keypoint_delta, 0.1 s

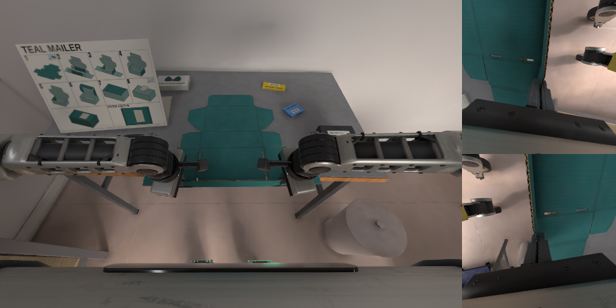R 156 460 215, -1 98 20, -18 -20 96, 2. L -148 462 212, 0 98 20, -15 20 -97, 2. Base. Head 0 56. Camera 520, 0 83 56, 100 0 0

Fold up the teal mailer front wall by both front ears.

R499500505502499505498501495 L502499505498499505502501495
